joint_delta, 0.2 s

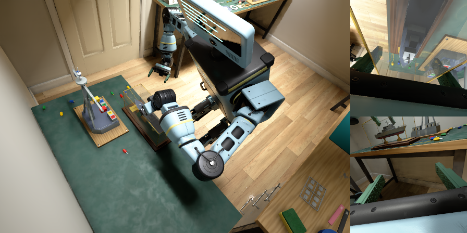R joints 96 87 -148 110 49 72 -14, 259 -346 -19, 68 73 0, 73 -68 1, 108. L joints 113 30 -79 119 -102 72 13, 451 -1 127, 12 -45 -88, 96 27 0, 106. Torso joints 301. Base. Camera 687 539 889, -36 -48 -80, -90 40 17

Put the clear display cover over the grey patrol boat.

L500500500499500500499490 B500500500
